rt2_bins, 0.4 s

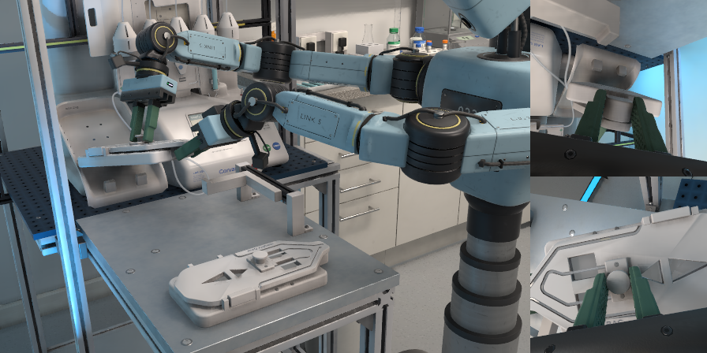R 601 -404 157, 39 38 -84, 47 -87 -17, 26. L 550 -290 144, 45 -71 -54, 88 44 16, 30. Camera 980 737 511, -47 -81 -36, -86 51 -3

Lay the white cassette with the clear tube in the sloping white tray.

0 116 117 126 118 131 129 255 114 116 123 116 132 129 255
